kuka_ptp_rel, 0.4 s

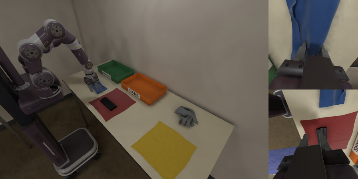R joints 2 4 46 111 0 18 -92, 337 -198 132, 0 0 -100, 100 0 0, 40. L joints -25 61 0 102 0 16 -71, 429 19 16, 0 0 -100, -99 10 0, 48. Torso joints 806. Base. Camera 32 -1020 760, 53 58 -62, 73 -69 -3

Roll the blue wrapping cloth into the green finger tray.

R: PTP_REL {A1 0.00, A2 0.07, A3 -0.02, A4 -0.07, A5 0.00, A6 0.04, A7 -0.01}
L: PTP_REL {A1 -0.02, A2 0.12, A3 -0.03, A4 -0.16, A5 -0.18, A6 0.09, A7 0.19}
L: GRIP(39.5)
